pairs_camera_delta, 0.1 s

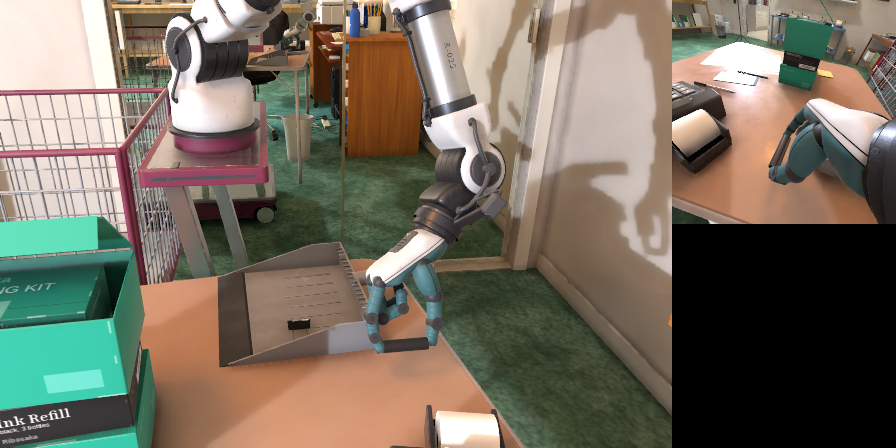R 87 145 704, 9 100 2, -98 9 -20, 34, tips 15 13 124, 15 80 125, 6 45 63, -10 43 56. Camera 1171, 0 -91 -42

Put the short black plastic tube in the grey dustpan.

position x=-3 y=-4 z=+3 rotation rx=+0.0 ry=+0.2 rz=+0.2 grip=-15 thumb thumb_x=+1 thumb_y=+16 thumb_z=-2 index index_x=+1 index_y=-15 index_z=-2 middle middle_x=+0 middle_y=+0 middle_z=+0 ring ring_x=+0 ring_y=+0 ring_z=+0
